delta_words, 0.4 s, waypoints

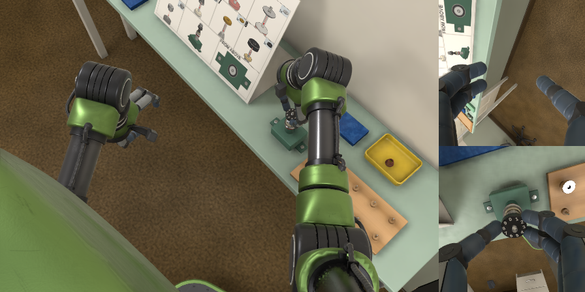R 115 880 517, 2 100 -4, 52 -4 -85, 22, tips 0 -19 145, 12 20 146, -12 20 146. L -214 821 481, 20 82 53, -48 56 -68, 60, tips 0 39 146, 12 -38 146, -12 -38 146. Base. Camera 1867, -5 89 44, 100 6 0

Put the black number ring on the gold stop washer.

R up 19 near 1 open 13t500492500i500508500m500507500 L right 0 tipaway 0 open 1t500501500i500499500m500499500 B500500500
